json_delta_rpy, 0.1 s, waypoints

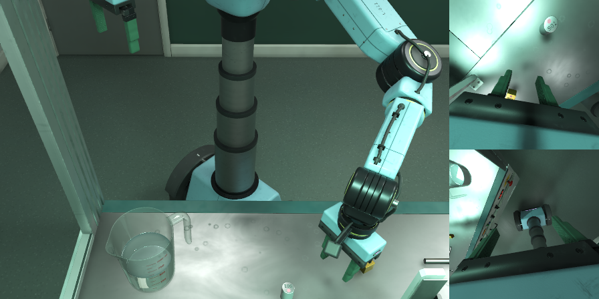R 419 43 361, 0 0 -100, 0 -100 0, 110. L 355 622 63, 10 -1 -99, -17 -98 0, 50. Camera 809 765 800, -50 -51 -70, -71 70 0

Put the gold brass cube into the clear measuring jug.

{"right": {"position": {"x": 0.0, "y": 0.1, "z": 0.0}}, "left": {"position": {"x": -0.1, "y": 0.3, "z": 1.0}}}
